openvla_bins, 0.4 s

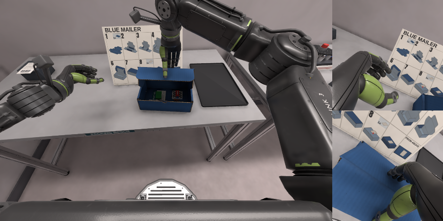R -1 -162 499, -2 86 51, 5 -51 86, 96, tips 14 -8 124, 21 102 125, 4 103 125, -12 102 122, -28 102 104. L -277 -140 483, 60 -19 78, 66 68 -34, 42, tips 15 -18 124, 21 -75 126, 4 -76 125, -13 -76 121, -27 -78 109. Base. Head 0 52. Camera 1312, 0 -61 -79

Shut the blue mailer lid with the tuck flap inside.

128 133 135 143 128 128 254 128 128 128 128 129 128 129 128 128 128 128 128 128 128 128 128 128 128 128 128 128 112 128 128 128 128 128 128 128 128 128 128 128 128 128 128 128 128 128 128 128 128
